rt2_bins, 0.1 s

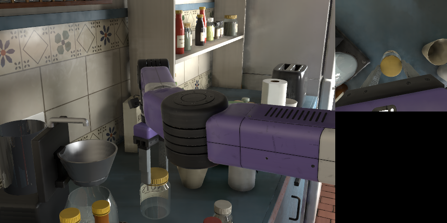R 537 -620 117, 0 -1 -100, -80 -60 1, 66. Camera 786 214 561, -31 -90 -30, -95 32 -1

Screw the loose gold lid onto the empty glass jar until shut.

0 128 128 131 128 128 128 124
